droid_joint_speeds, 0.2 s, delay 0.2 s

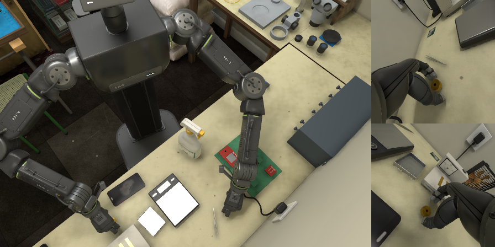R joints 34 67 -64 106 40 -39 37, 481 -292 850, 0 0 -100, 96 27 0, 44, tips 13 11 104, 20 67 105, 5 67 106, -8 34 55, -18 33 50. L joints 64 32 -90 65 85 -32 -15, 615 139 835, 0 0 -100, -72 70 0, 44, tips 13 -11 104, 20 -68 105, 5 -67 105, -8 -34 56, -18 -33 50. Torso joints 790. Base. Camera 683 -76 1903, -39 19 -90, 44 90 0

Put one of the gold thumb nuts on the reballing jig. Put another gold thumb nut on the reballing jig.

[-0.01, -0.02, -0.01, -0.04, -0.01, 0.03, -0.01, 0.45, 0.000, 0.000, 0.000, 0.000, 0.000, 0.000, 0.000, 0.000, 0.000, 0.000, 0.000, 0.000, 0.000, 0.000, 0.000, 0.00, 0.00, 0.01, -0.01, 0.01, -0.01, -0.02, 0.45, 0.000, 0.000, 0.000, 0.000, 0.000, 0.000, 0.000, 0.000, 0.000, 0.000, 0.000, 0.000, 0.000, 0.000, 0.000, 0.000, 0.000, 0.000, 0.00]
